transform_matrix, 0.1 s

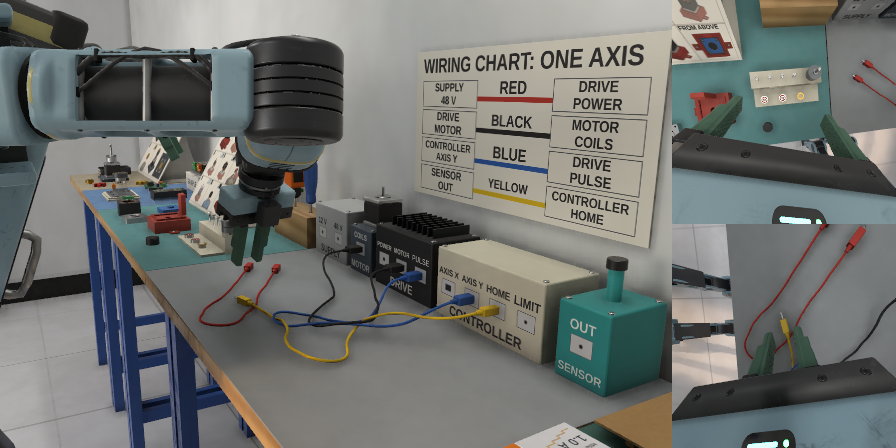R 400 -77 88, -7 33 -94, 98 21 0, 27. L 403 384 214, 40 -13 -91, -31 -95 0, 110. Base. Camera 78 -989 350, 46 86 -22, 88 -47 0
right matrix: -0.201 0.977 -0.071 0.400 0.920 0.213 0.329 -0.077 0.336 0.001 -0.942 0.088; gripper: 0.027
left matrix: 0.862 -0.307 0.403 0.403 -0.280 -0.952 -0.126 0.384 0.422 -0.004 -0.906 0.214; gripper: 0.110
base: 0.000 0.000 0.000

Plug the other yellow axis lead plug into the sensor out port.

right matrix: -0.222 0.971 -0.087 0.398 0.913 0.239 0.331 -0.073 0.342 -0.005 -0.940 0.064
left matrix: 0.863 -0.307 0.402 0.403 -0.280 -0.952 -0.126 0.384 0.422 -0.004 -0.907 0.213
